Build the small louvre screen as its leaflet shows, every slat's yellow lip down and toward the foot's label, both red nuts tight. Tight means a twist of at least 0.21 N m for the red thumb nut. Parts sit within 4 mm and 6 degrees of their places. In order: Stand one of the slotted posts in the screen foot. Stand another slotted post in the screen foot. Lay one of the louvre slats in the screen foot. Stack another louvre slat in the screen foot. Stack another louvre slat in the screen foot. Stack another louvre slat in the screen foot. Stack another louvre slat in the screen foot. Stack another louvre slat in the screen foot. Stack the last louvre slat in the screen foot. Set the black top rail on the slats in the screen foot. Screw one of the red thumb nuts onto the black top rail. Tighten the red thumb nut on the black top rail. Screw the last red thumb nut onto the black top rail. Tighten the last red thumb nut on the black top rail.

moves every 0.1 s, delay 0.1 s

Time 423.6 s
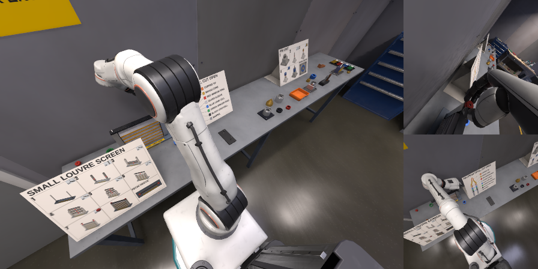C552 R438637401501600500583499556018t521547676i534583678m509590678r486561579l469560572e483543309 E466552

Rt500499500i500501500m500501500
Rt500498500i500502500m500502500
Rt500498500i500502500m500502500
Rt500496500i500504500m500504500
Rt500494500i500510500m500505500r500497504l501497504
Ri499510500m500503500r500498505l500498504
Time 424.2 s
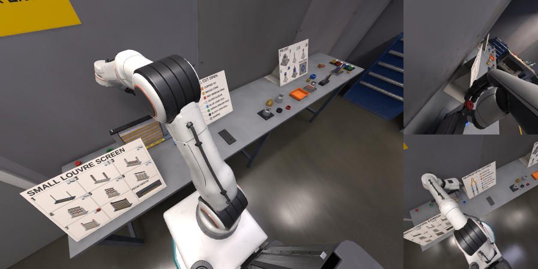C552 R438637401501600500583499556027t521543676i534587678m509595678r486561580l469559572e483543309 E466552

Ri500505500m500499500r500497509l501498508
Rr500499506l501499505
R501499500500498500500i500499500r500500505
R501499499500496500500r500500503l500500502
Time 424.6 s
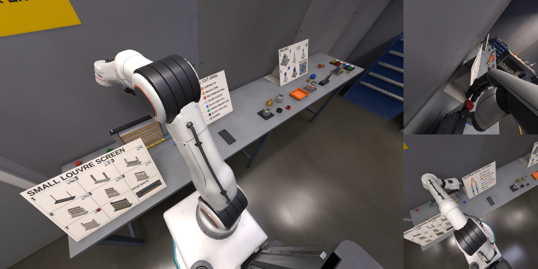C552 R438637401501600500582500557034t521539676i534595678m509595678r486558589l470556580e484543309 E466552

R502499499500492500500r500500503l500500502
R502499499500487500500r500500503l500500502
R502499499500481500500r500499502l501500502
R502499498500477501500
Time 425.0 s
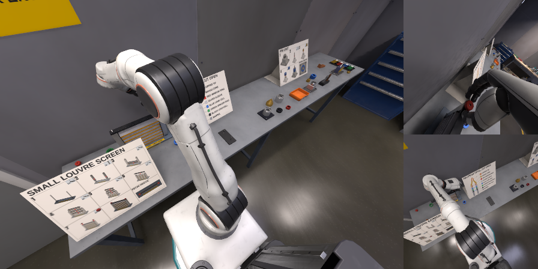C552 R439637401501600499575499567034t521539676i534594678m509595678r486558592l469556582e486541307 E466552

R502499498500472501500l501499502
R502499498501469501500
R501498498501468501500
R502498498501467501500
